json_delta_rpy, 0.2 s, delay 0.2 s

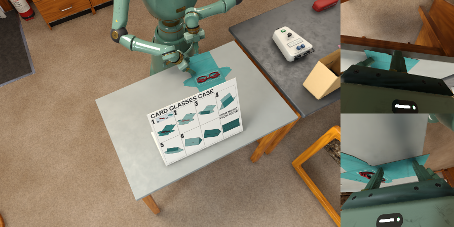R 433 -90 17, 8 58 -81, -99 13 0, 79. L 345 -2 16, 37 -4 -93, 12 99 0, 0. Base. Camera 1249 -551 1201, -45 17 -88, 45 89 -6

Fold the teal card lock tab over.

{"left": {"position": {"x": 2.5, "y": -0.3, "z": 0.7}}}
